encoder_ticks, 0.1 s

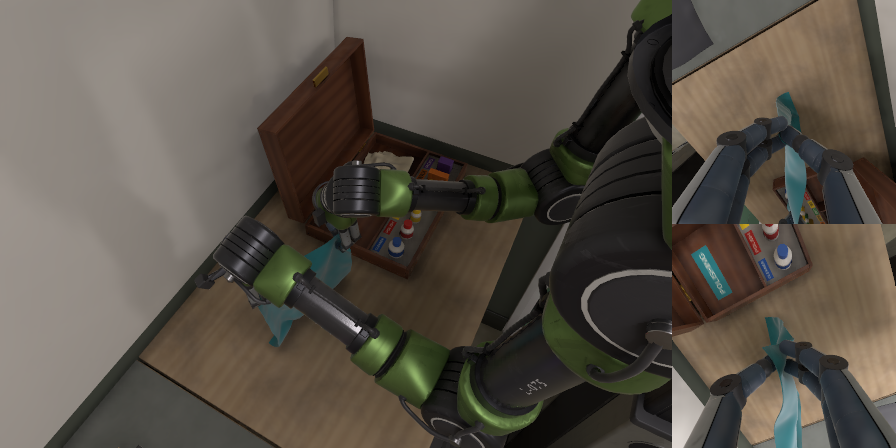R joints -37 3 102 -36 -86 -127, 459 -26 215, -3 -9 -100, -93 36 0, 0, tips 0 -8 146, 12 4 148, -12 5 147. L joints -3 2 107 19 -73 152, 529 167 238, 0 0 -100, 86 -51 0, 0, tips 0 5 147, 12 -5 147, -12 -3 148. Torso joints 837. Base. Camera 173 450 983, 32 -52 -79, -87 -49 -3
1626,2085,3204,1636,1072,598,0,0,-8,146,12,4,148,-12,5,147,2018,2071,3268,2259,1212,3779,0,0,5,147,12,-5,147,-12,-3,148,837,0,0,2048

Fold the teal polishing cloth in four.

1602,2065,3204,1632,1075,631,0,0,3,142,12,-6,143,-12,-2,143,2025,2030,3283,2252,1240,3785,0,0,-2,144,12,-1,145,-12,3,145,837,0,0,2048
